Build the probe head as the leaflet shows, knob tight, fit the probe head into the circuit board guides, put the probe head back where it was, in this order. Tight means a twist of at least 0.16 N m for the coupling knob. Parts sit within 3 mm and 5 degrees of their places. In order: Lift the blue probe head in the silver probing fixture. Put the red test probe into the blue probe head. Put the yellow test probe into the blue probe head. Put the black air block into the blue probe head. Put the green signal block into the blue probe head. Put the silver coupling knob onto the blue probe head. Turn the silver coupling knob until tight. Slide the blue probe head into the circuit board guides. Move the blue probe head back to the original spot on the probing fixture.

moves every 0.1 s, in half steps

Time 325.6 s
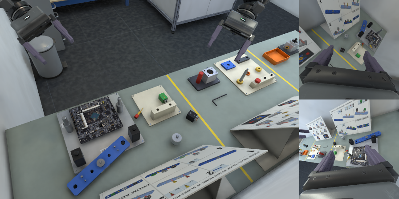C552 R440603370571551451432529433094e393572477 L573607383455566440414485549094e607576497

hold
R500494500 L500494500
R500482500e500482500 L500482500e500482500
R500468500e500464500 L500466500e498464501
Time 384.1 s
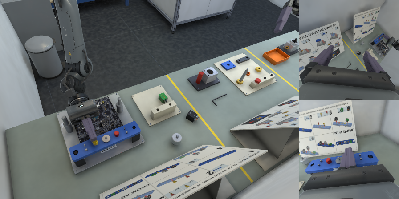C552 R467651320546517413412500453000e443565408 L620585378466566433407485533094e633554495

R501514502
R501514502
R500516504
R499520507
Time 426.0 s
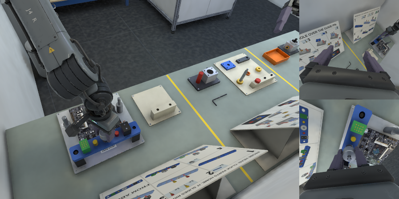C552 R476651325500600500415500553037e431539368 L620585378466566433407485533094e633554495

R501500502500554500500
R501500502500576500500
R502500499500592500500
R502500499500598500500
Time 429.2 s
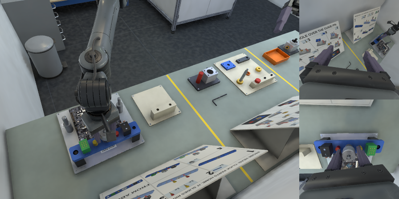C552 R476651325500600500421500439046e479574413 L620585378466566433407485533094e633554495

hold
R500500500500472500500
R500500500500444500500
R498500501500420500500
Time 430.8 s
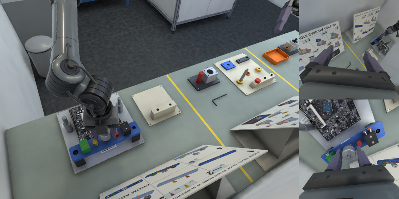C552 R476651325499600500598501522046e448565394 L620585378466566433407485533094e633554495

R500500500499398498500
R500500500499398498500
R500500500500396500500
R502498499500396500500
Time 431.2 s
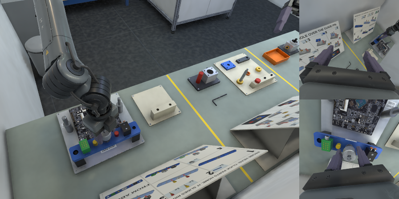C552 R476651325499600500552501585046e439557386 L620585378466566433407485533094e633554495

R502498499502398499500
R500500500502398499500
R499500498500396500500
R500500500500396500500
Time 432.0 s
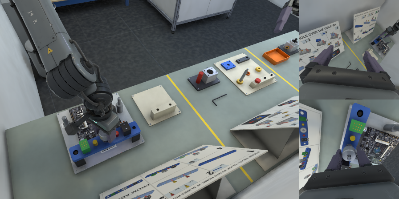C552 R476651325500600500413500549046e432543372 L620585378466566433407485533094e633553495

R499500498500396500500
R500500500500398500500
R500500500500398500500
R502500499502396499500
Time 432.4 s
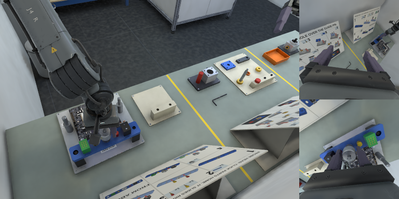C552 R476651325500600500404500472046e432538366 L620585378466566433407485533094e633554495

R500498500500396500500
R498498501500396500500e500486487
R500500500500396500500
R502500499500396500500
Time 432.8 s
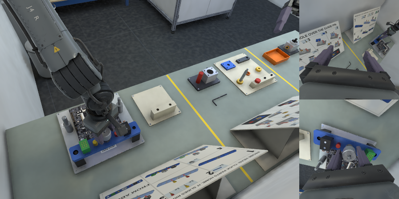C552 R476651325500600500454500411046e432534362 L620585378466566433407485533094e633554495

R500500500500400500486
R500500500502420499500
R500500500502442499500
R500500500500468500500
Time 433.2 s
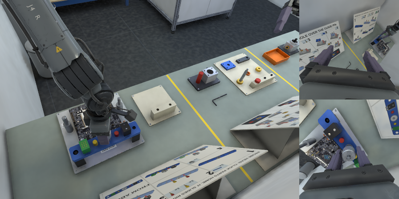C552 R476651325500600500507500400045e433531359 L620585378466566433407485533094e633554495

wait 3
R500500500500500500493
hold
hold
R500500500500526500500
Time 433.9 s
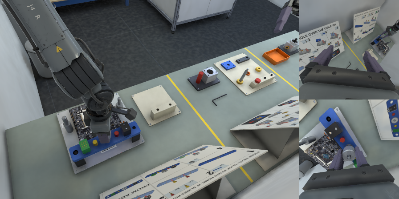C552 R476651325500600500509500400037e433531359 L620585378466566433407485533094e633554495

R500500500500556500500
R500500500500578500500
R500500500500594500500
R500500500500600500500
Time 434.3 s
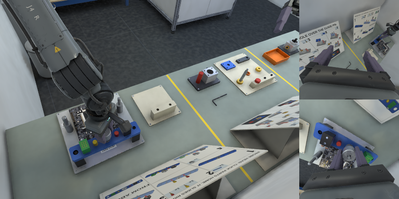C552 R476651325500600500454500411037e432533361 L620585378466566433407485533094e633554495

R500500500500600500500e495520521
R500500500500602500500
R500500500500602500500
R502500499500602500500
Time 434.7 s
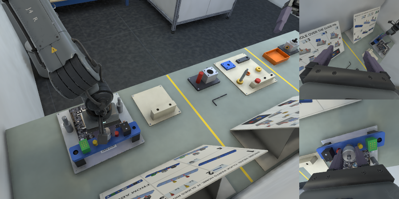C552 R476651325500600500405500470037e431537365 L620585378466566433407485533094e633554495

R500500500500602500500
R499500498500602500500
R499500498500600500500e505526527
R499500498500600500500
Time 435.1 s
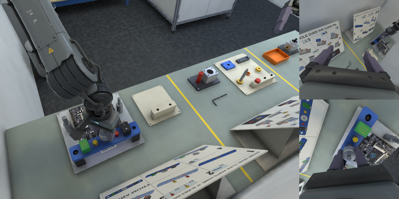C552 R476651325500600500411500546037e432542370 L620585378466566433407485533094e633554495

R499500498500602500500
R499500498500602500500
R499500498500596500500
R499500498500572500500
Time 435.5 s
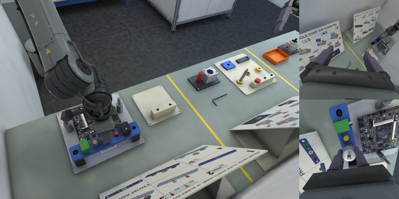C552 R476652325500600500468500595037e433548376 L620585378466566433407485533094e633554495

R499500498500548500500
R499500498500536500500
R500500500500532500500
R500500500500532500500e509516513
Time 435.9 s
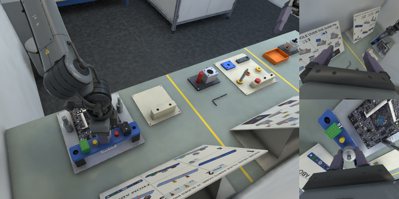C552 R476652325500600500499500600037e434550379 L620585378466566433407485533094e633554495

R499500498500538500500
R499500498500562500500
R499500498500588500500
R499500498500600500500
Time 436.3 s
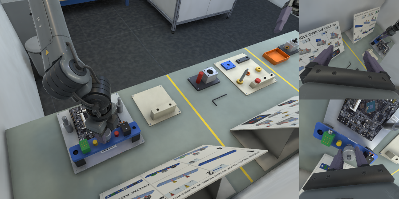C552 R476652325500600500546500589037e437555384 L620585378466566433407485533094e633554495

R500500500500596500500
R500500500500572500500
R500500500500548500500
R499500498500536500500
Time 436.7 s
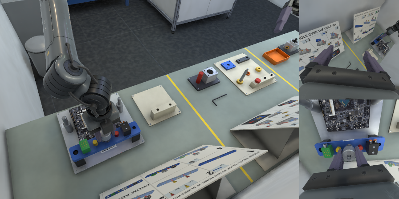C552 R476652325500600500587500550037e442560390 L620585378466566433407485533094e633554495

R499500498500532500500
R499500498500534500500
R500500500500538500500
R499500498500562500500
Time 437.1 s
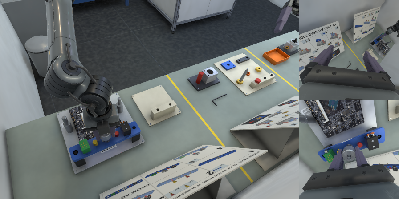C552 R476652325500600500597500525037e445563392 L620585378466566433407485533094e633554495

R499500498500588500500e547528534
R499500498500598500500
R499500498500602500500
R499500498500602500500
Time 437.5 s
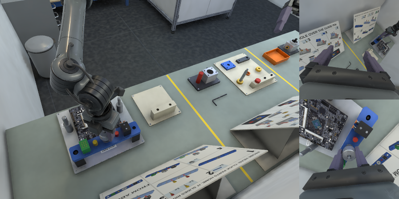C552 R476652325500600500589501454037e456569400 L620585378466566433407485533094e633553495

R499500498500596500500
R500500500500572500500
R500500500500546500500
R500500500500534500500
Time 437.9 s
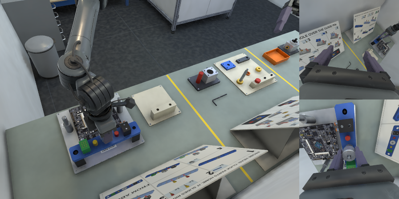C552 R476652325500600500550500413037e465572406 L620585378466566433407485533094e633553495

R500500500500532500500
R500500500500532500500
R499500498500538500500
R499500498500562500500
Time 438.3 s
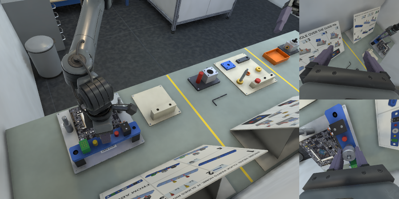C552 R476652325500600500525501403037e468572408 L620585378466566433407485533094e633553495

R499500498500588500500e526506516
R499500498500600500500
R499500498500598500510
R499500498499578498508
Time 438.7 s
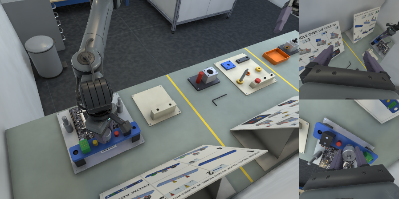C552 R476652325500600501455500411037e475573411 L620585378466566433407485533094e633554495

R499500498499556498500
R499500498500530500500
hold
hold
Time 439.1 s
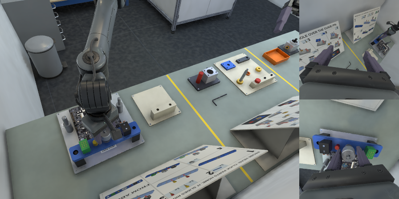C552 R476652325500600500433500426045e477574412 L620585378466566433407485533094e633554495

hold
hold
hold
R501500502500474500500
R501500502500444500500
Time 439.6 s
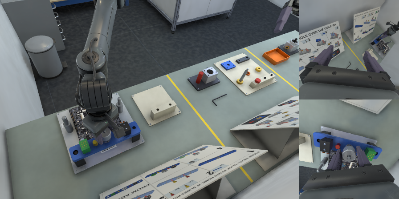C552 R476652325500600500444500417045e477574412 L620585378466566433407485533094e633554495

R500500500500422500500e472498490
R499500498500406500500
R497500499500400500500
R501500502502400499500
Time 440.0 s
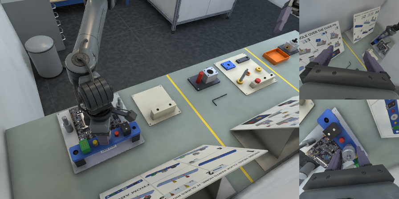C552 R476652325499600500513500401045e470573409 L620585378466566433407485533094e633554495

R500500500501400497500e459490474
R501500497499400498500
R499500498500400500500
R501500502502400499500
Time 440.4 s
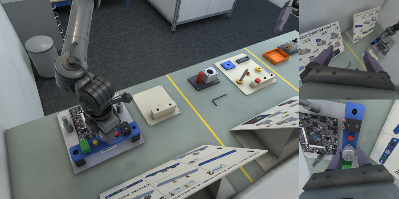C552 R476652325499600500579500439045e460570403 L620585378466566433407485533094e633554495

R500500500502400499500
R499500498500400500500
R500500500500400500500
R500500500502400499500
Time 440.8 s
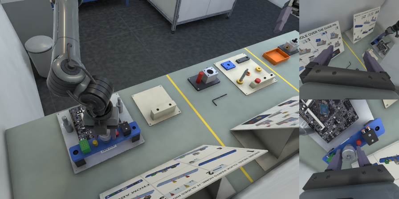C552 R476652325499600500599501513045e449565395 L620585378466566433407485533094e633554495

R500500500502400499500
R500498500500400500500
R499500503500398500500
R500500500502398499500
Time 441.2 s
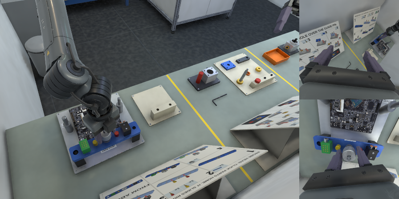C552 R476652325499600500561501579045e440558387 L620585378466566433407485533094e633554495

R501498497502400499500
R501498497500400500500
R500500500499400498500
R500500500501398497500
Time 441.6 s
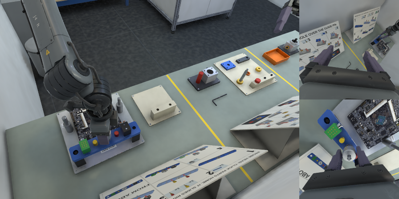C552 R476652325500600500487500599045e435550379 L620585378466566433407485533094e633554495

R500500500500398500500
R500500500500400500500
R500500500500400500500
R500498500500400500500
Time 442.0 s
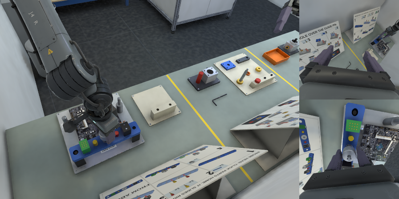C552 R476652325500600500421500561045e432544372 L620585378466566433407485533094e633554495

R500500500500398500500
R500500500500398500500e497482481
R502500499500400500500
R501500502502400499500
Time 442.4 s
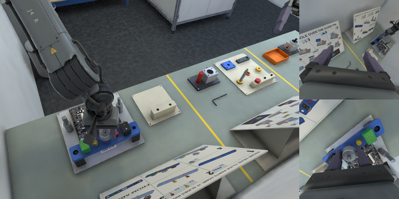C552 R476652325500600500401500488045e432539367 L620585378466566433407485533094e633554495

R500498500502400499500
R499500498500398500500
R500500500499398498500
R500500500499400498500
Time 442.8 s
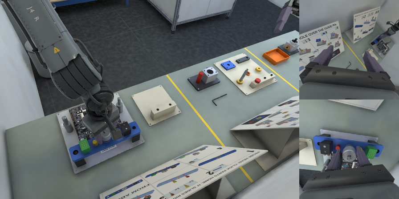C552 R476652325500600500439500421045e432534362 L620585378466566433407485533094e633554495

R500500500500400500500
R503500501500402500487
R500500500500420500500
R497500499500444500500
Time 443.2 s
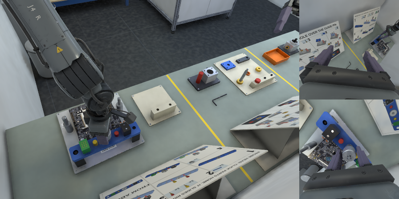C552 R476652325500600500500500400040e433531359 L620585378466566433407485533094e633554495

R500500500500470500500
R500500500
hold
R500500500500500500493
R500500500500500500504
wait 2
R500500500500526500500
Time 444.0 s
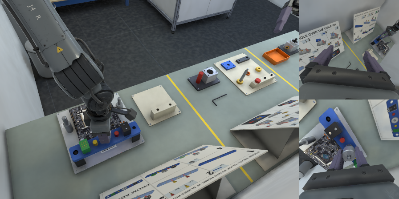C552 R476652325500600500509500400037e433531358 L620585378466566433407485533094e633554495

R500500500500554500500
R500500500500578500500
R500500500500594500500e496518518
R500500500500600500500
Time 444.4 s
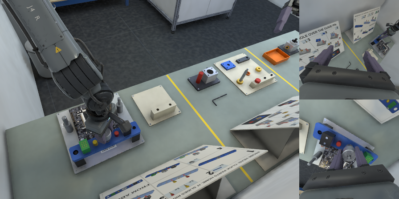C552 R476652325500600500454500411037e432533361 L620585378466566433407485533094e633554495

R500500500500602500500
R500500500500602500500
R500500500500602500500
R500500500500602500500
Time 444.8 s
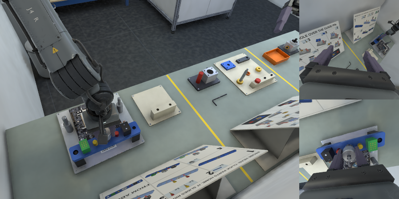C552 R476652325500600500405500470037e432537365 L620585378466566433407485533094e633554495

R500500500500602500500
R500500500500602500500e502526526
R499500498500600500500
R499500498500600500500
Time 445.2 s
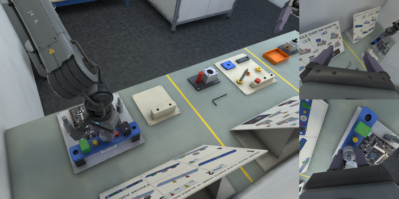C552 R476652325500600500411500546037e432542370 L620585378466566433407485533094e633554495

R499500498500602500500
R499500498500602500500
R499500498500602500500e510532533
R499500498500600500500
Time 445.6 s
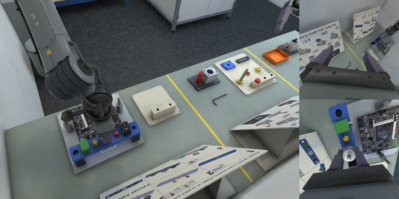C552 R476652325500600500470500595037e434548376 L620585378466566433407485533094e633554495

R499500498500596500500
R499500498500574500500
R499500498500546500500
R499500498500534500500
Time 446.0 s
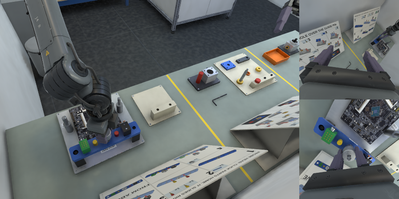C552 R476652325500600500525500597037e436553381 L620585378466566433407485533094e633554495

R499500498500534500500
R499500498500534500500
R499500498500538500500
R499500498500562500500
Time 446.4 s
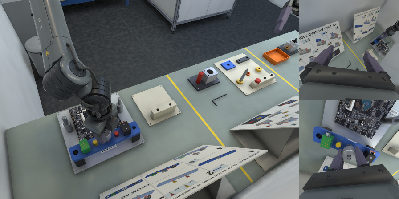C552 R476652325500600500551500586037e438555384 L620585378466566433407485533094e633554495

R499500498500584500500
R499500498500570500500
R500500500500546500500
R500500500500536500500
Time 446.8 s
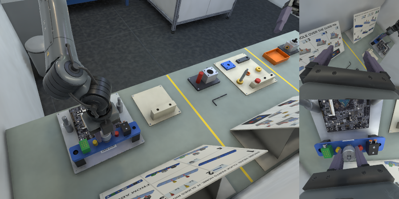C552 R476652325500600500587500550037e442560389 L620585378466566433407485533094e633554495

R499500498500532500500e515514517
R499500498500532500500
R499500498500538500500
R499500498500562500500
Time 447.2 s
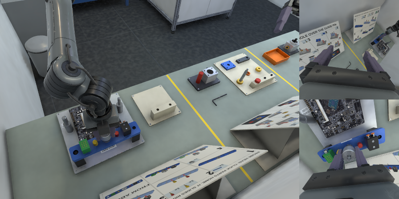C552 R476652325500600501597500525037e445563392 L620585378466566433407485533094e633554495

R499500498500584500500
R499500498500570500500
R500500500500546500500
R500500500500536500500
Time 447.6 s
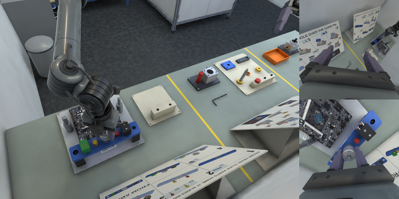C552 R476652325500600501597500475037e452567397 L620585378466566433407485533094e633554495

R499500498500534500500
R499500498500532500500
R499500498500538500500
R499500498498562501500
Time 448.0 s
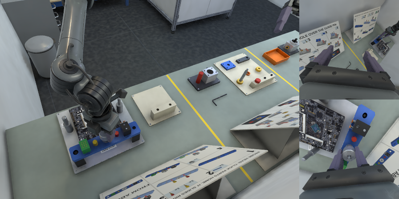C552 R476652325500600501586500449037e456569400 L620585378466566433407485533094e633554495

R499500498498588501500
R499500498500600500500
R500500500500602500500
R500500500500600500500
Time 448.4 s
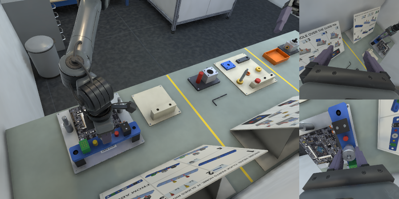C552 R476652325500600500530500405037e467572407 L620585378466566433407485533094e633554495

R502500499500600500500
R502500499500600500500e531504516
R502500499499596498510
R502500499499580498509
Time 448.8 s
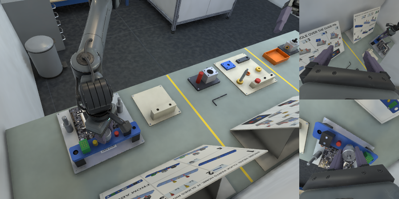C552 R476652325500600500455500411037e474573411 L620585378466566433407485533094e633554495

R501500497500556500500
R501500497500528500500
hold
R501500502
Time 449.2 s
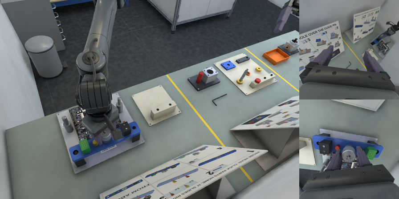C552 R476652325500600500433500426046e477574412 L620585378466566433407485533094e633554495

hold
R500500500500500500500
hold
hold
R500500500500474500500
